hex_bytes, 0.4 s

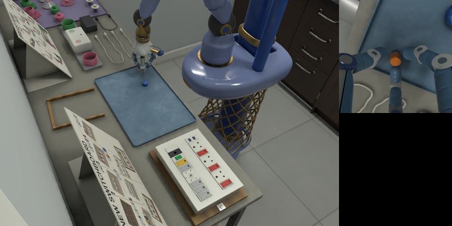R -78 899 1094, 0 100 0, -86 0 -50, 26, tips 0 -21 147, 18 10 147, -18 11 147. Base. Camera 927, 3 74 67, 100 -5 0

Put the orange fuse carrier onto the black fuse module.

7EF7FE7FC800800800D738008278017D77E780081A7E4801800800800
